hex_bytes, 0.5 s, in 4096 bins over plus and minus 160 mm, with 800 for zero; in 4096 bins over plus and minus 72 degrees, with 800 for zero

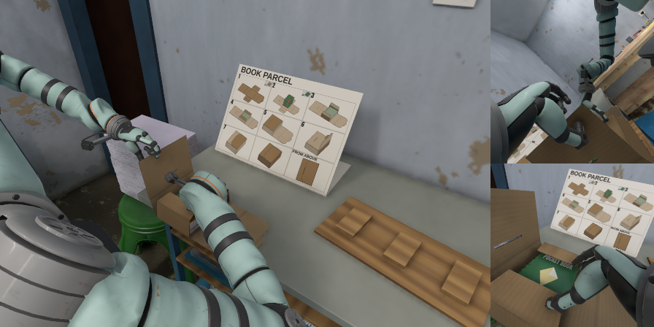R -106 548 617, -42 84 34, 61 -2 79, 52, tips 19 -6 103, 13 80 106, 6 36 63. L -226 451 645, 55 76 -33, -66 65 39, 25, tips 13 -13 91, 13 -65 92, 5 -37 62. Base. Camera 1433, 0 58 82, 100 0 0

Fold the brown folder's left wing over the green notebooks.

7FC8037FE8008008005FC8008008008087F680C80080080081C595C1482A84184BAFD800800800800800800800800800800800800
